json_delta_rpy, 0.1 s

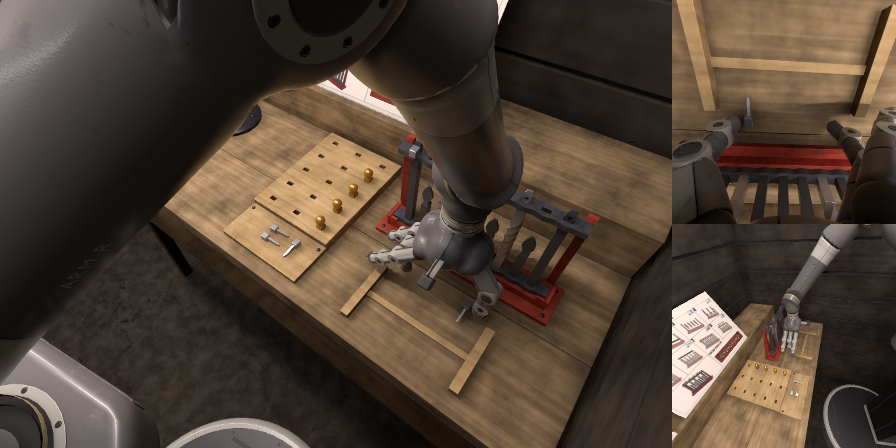R 554 -262 32, 0 1 -100, 19 98 1, 120, tips 0 -73 176, 30 122 159, 0 71 178, -30 123 159. Base. Camera 170 -303 668, 52 33 -79, 47 -88 -6

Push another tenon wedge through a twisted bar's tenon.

{"arm": {"position": {"x": -1.2, "y": -5.8, "z": 3.4}, "grip": 0.68, "thumb": {"thumb_x": 0.0, "thumb_y": 5.5, "thumb_z": 0.0}, "middle": {"middle_x": 0.0, "middle_y": -5.5, "middle_z": 0.0}}}
